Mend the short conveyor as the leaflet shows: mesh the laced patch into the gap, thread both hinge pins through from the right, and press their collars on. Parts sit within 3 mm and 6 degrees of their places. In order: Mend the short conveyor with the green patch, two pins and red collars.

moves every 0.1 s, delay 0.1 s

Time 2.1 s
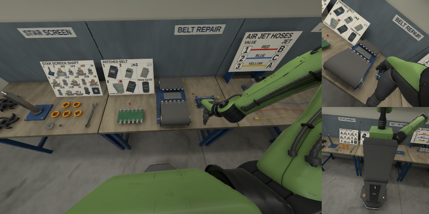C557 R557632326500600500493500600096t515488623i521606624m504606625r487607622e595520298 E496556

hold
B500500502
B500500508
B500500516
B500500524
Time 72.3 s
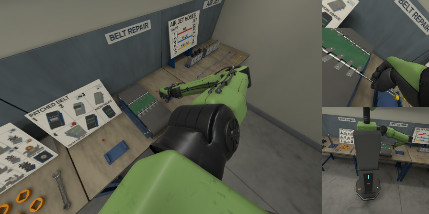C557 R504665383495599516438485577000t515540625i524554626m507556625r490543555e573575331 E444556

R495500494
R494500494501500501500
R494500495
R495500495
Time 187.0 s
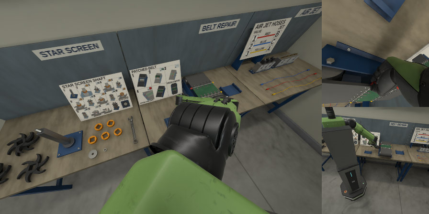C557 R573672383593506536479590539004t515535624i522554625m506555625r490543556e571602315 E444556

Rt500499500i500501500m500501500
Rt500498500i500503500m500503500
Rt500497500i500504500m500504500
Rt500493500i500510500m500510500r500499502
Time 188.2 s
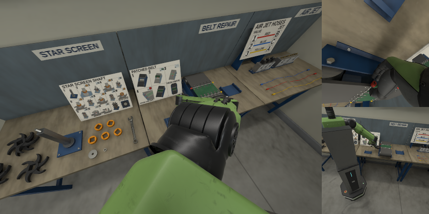C557 R573671383593506536479590539028t515525624i524567625m507569625r490540565e570602315 E444556

R492500498498500499500i500501500
R490500497497500499500i499499500
R487500496496500499500
R486499495496500499500i500499500
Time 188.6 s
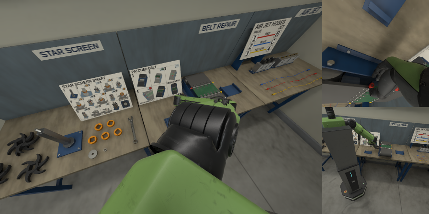C557 R569672382593506536480591535029t515525624i524569625m507569625r490540566e568605314 E444556

R488499495496500498500
R490500497496500499500
R494501498497500499500
R498500499
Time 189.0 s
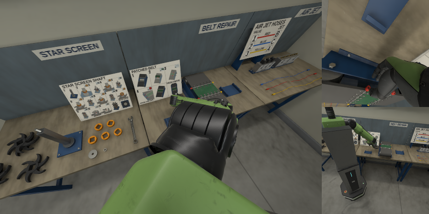C557 R564672380593507536482594530029t515525624i524568625m507569625r490540566e565607314 E444556

hold
hold
R496497498t500491500i500509500m500509500
R491494497t500483500i500518500m500518500
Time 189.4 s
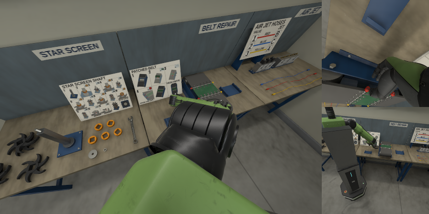C557 R563672380593506535482594529029t515525624i524569625m507569625r490540566e565607314 E444556

R485491495t500481500i500519500m500519500
R481490492499500501500
R480489492
R480488492499501501500
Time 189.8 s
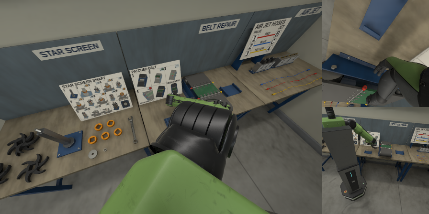C557 R557668377593508536482594528069t514505624i524589625m507589625r490540566e565608314 E444556

R479488491
R480488490499501501500
R483489491499500501500
R487490494500500501500
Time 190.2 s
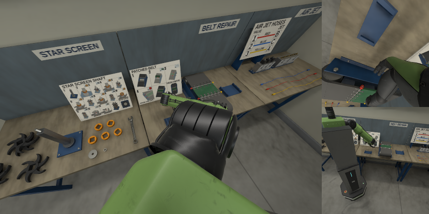C557 R548663373593510535480594527071t514504624i524589625m507590625r490540566e562610314 E444556

R492493496
R495496497
R497499499500500500500
hold
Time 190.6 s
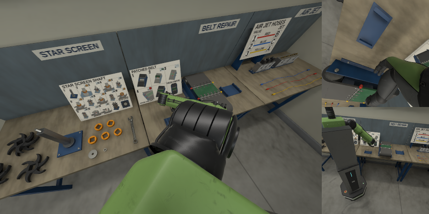C557 R544661372593511535479594527071t514504624i524589625m507590625r490540566e561611314 E444556

hold
hold
hold
R500500500500500500500
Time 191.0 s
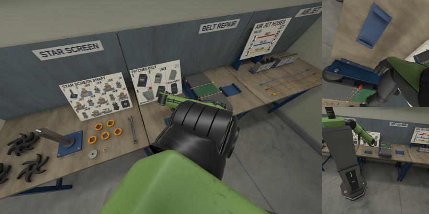C557 R544661372593511535479594527071t514504624i524589625m507590625r490540566e561611314 E444556

hold
hold
hold
hold
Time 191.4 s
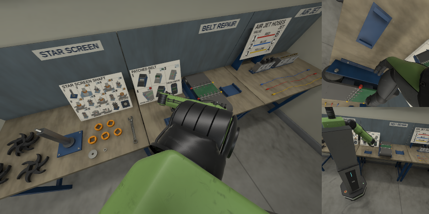C557 R544661372593511535479594527071t514504624i524589625m507590625r490540566e561611314 E444556

done
